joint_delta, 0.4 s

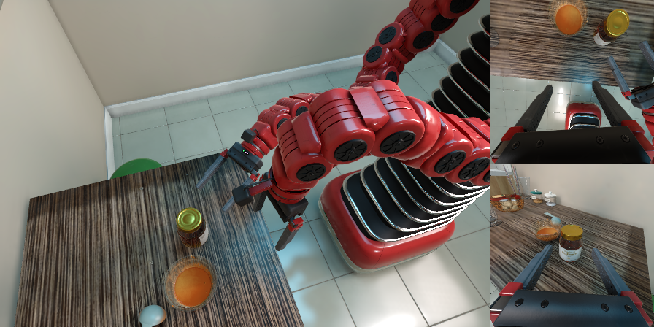R joints 12 13 -23 18 -6 -17 148, 805 83 848, 81 47 -34, 50 -87 0, 80. L joints 41 34 -23 6 9 -38 -160, 719 224 925, 15 -1 -99, 19 -98 4, 80. Torso joints 522. Camera 833 452 1488, -16 -56 -81, -96 29 -1

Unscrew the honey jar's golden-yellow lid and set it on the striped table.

R491502504504499495508500 L492503506499507498499500 T466
